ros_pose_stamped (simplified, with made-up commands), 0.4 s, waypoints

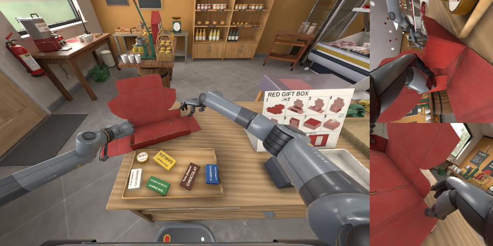R 723 -11 858, 4 28 -96, 64 73 24, 50, tips 17 27 124, 29 102 125, 6 84 123, -15 73 117. L 573 297 876, 75 19 -64, -36 92 -15, 0, tips 17 -38 123, 24 -51 125, 6 -45 63, -14 -43 56. Base. Head 0 46. Camera 129 0 1379, 70 0 -72, 0 -100 0
right_pose: {position: {x: 0.7231, y: -0.0110, z: 0.8583}, orientation: {x: -0.341, y: -0.929, z: -0.139, w: 0.030}}
right_gripper: {position: 0.0500}
right_thumb: {thumb_x: 0.0167, thumb_y: 0.0268, thumb_z: 0.1240}
right_index: {index_x: 0.0287, index_y: 0.1023, index_z: 0.1247}
right_middle: {middle_x: 0.0056, middle_y: 0.0843, middle_z: 0.1234}
right_ring: {ring_x: -0.0150, ring_y: 0.0727, ring_z: 0.1172}
left_pose: {position: {x: 0.5732, y: 0.2967, z: 0.8758}, orientation: {x: -0.200, y: 0.882, z: 0.012, w: 0.426}}
left_gripper: {position: 0.0000}
left_thumb: {thumb_x: 0.0169, thumb_y: -0.0382, thumb_z: 0.1233}
left_index: {index_x: 0.0238, index_y: -0.0508, index_z: 0.1250}
left_middle: {middle_x: 0.0056, middle_y: -0.0449, middle_z: 0.0631}
left_ring: {ring_x: -0.0135, ring_y: -0.0426, ring_z: 0.0560}
base: {forward: 0.0000, left: 0.0000, turn_left: 0.000}
head: {pan: -0.001, tilt: 0.801}

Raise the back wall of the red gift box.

right_pose: {position: {x: 0.7224, y: -0.0052, z: 0.8569}, orientation: {x: -0.341, y: -0.929, z: -0.139, w: 0.028}}
right_gripper: {position: 0.0504}
right_thumb: {thumb_x: 0.0166, thumb_y: 0.0269, thumb_z: 0.1240}
right_index: {index_x: 0.0288, index_y: 0.1053, index_z: 0.1234}
right_middle: {middle_x: 0.0056, middle_y: 0.0853, middle_z: 0.1240}
right_ring: {ring_x: -0.0151, ring_y: 0.0780, ring_z: 0.1209}
left_pose: {position: {x: 0.5737, y: 0.2965, z: 0.8706}, orientation: {x: -0.199, y: 0.885, z: 0.011, w: 0.422}}
left_thumb: {thumb_x: 0.0222, thumb_y: -0.0573, thumb_z: 0.1162}
left_index: {index_x: 0.0218, index_y: -0.0256, index_z: 0.1119}
left_ring: {ring_x: -0.0134, ring_y: -0.0423, ring_z: 0.0567}
